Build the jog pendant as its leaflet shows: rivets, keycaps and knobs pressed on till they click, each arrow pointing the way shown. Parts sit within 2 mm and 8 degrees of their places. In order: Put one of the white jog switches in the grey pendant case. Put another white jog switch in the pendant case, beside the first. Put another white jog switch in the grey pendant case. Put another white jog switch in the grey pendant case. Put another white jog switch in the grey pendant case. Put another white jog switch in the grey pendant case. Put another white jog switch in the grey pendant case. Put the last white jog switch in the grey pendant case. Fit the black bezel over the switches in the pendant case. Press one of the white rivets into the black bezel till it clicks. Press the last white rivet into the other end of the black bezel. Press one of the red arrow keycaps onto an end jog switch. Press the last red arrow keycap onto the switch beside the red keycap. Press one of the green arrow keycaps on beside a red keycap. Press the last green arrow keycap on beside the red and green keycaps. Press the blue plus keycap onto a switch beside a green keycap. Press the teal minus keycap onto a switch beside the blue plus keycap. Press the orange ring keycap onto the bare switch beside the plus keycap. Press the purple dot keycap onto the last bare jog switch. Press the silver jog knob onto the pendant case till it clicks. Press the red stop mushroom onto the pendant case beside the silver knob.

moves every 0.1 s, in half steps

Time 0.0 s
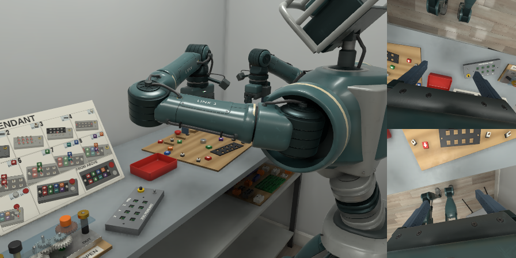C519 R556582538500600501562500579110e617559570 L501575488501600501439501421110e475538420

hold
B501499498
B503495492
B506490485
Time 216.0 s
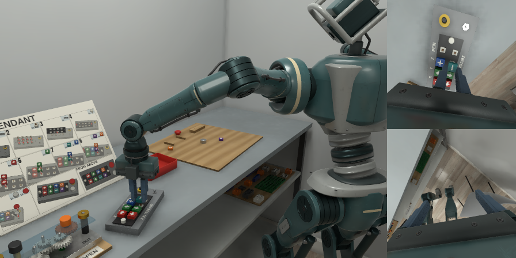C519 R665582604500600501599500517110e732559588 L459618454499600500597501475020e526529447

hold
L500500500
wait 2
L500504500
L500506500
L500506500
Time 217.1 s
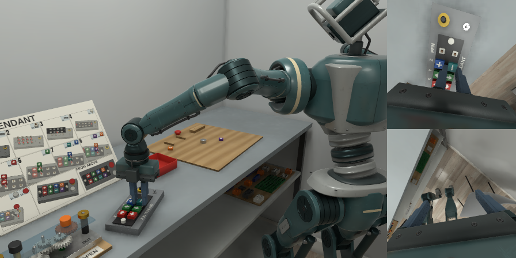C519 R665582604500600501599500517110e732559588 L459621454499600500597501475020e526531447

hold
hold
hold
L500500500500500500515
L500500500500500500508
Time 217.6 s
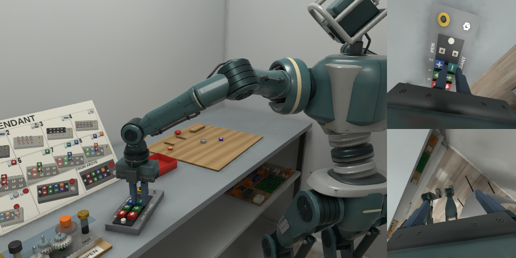C519 R665582604500600501599500517110e732559588 L459621454499600500597501475020e526531447

hold
hold
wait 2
L501496508
L502494514
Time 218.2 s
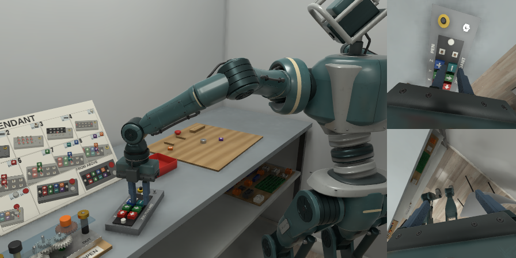C519 R665582604500600501599500517110e732559588 L460620455499600500597501475028e526530447

L504494510
hold
hold
L498500500500500500480
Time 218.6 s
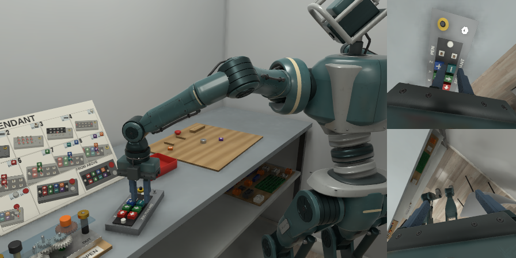C519 R665582604500600501599500517110e732559588 L460620456499600500597501475028e526529447

hold
hold
hold
hold
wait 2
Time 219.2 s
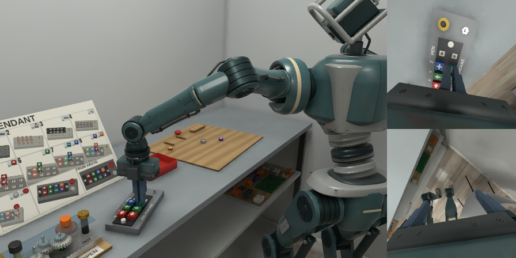C519 R665582604500600501599500517110e732559588 L460620456499600500597501475006e526529447

L500504500
L500508500e501512496
L500510500e501512496
L500508500
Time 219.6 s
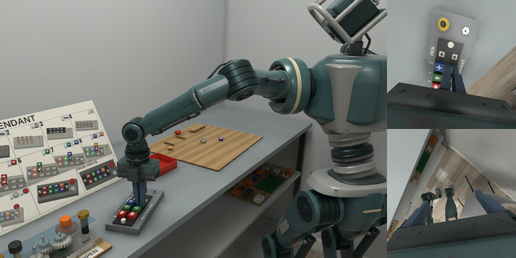C519 R665582604500600501599500517110e732559588 L460621456499600500597501475006e526531447

L500508500
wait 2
L500498500
L500488500
L501478504
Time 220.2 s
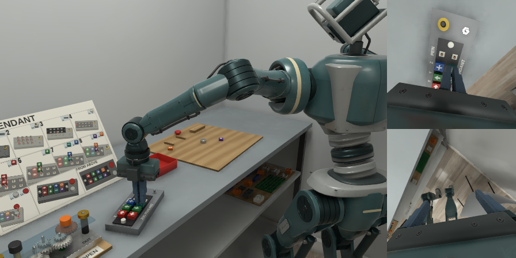C519 R665582604500600501599500517110e732559588 L460620456499600500597501475006e526530447

L504474511500500500530
L506484535500498500500
L509496563500496500500
L511500587500496500500
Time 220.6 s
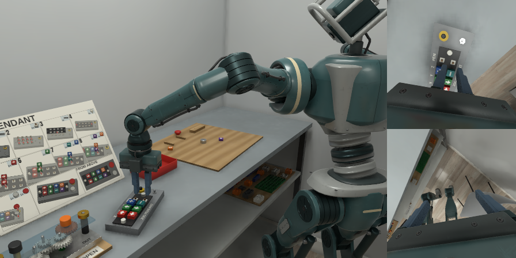C519 R665582604500600501599500517110e732559588 L461617463499600500597501477029e526527448

L513500599500494500500
L514500605
L514500605502494498500e471494529
L514500605e469496532
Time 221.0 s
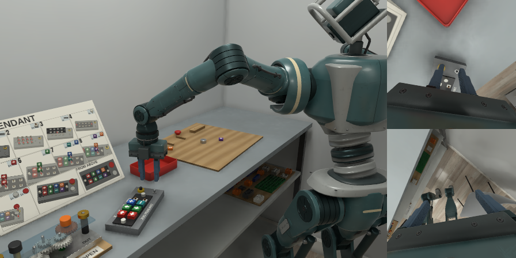C519 R665582604500600501599500517110e732559588 L463617485499600500598501480036e520523454

L514500603500496500500e465500534
L514500605500494500500
L514500605500494500500
L512500604500496500500
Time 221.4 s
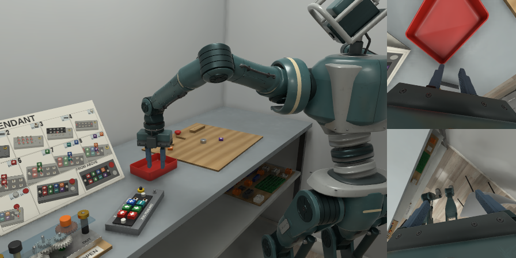C519 R665582604500600501599500517110e732559588 L466617505500600500599500484036e512523463

L512500604500496500500
L512500605502494500500
L514500603502494500500e463534545
L514500605
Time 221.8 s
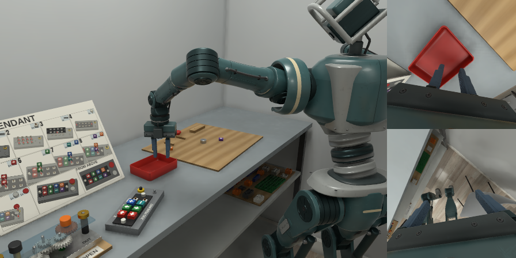C519 R665582604500600501599500517110e732559588 L469617530500600501599500488036e504528473

L512500604500496500500
L512500604500494500500
L512500605500494500500
L512502605500496500500
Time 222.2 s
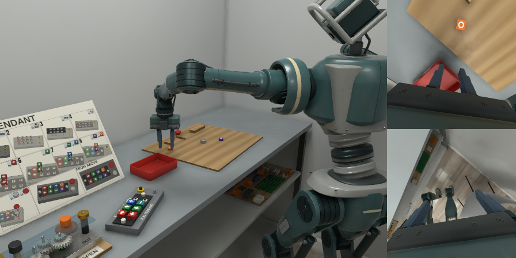C519 R665582604500600501599500517110e732559588 L472617552501600501600499492036e496537486

L511506602500496502500
L512518593502496502500
L511528575502496500500
L506534548
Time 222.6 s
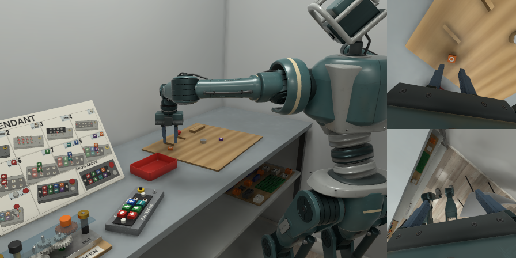C519 R665582604500600501599500517110e732559588 L474620572501600501600499495036e493549500

L502532522
L501522504
L500512500
hold
